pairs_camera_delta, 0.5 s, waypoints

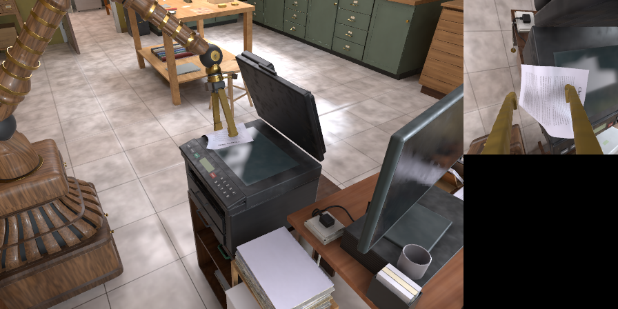R -28 -104 1431, 18 93 32, 43 22 -87, 138. Camera 1585, -3 -81 -59

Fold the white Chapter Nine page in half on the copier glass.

position x=-9 y=+4 z=+4 rotation rx=+1.0 ry=-6.7 rz=-4.0 grip=-2
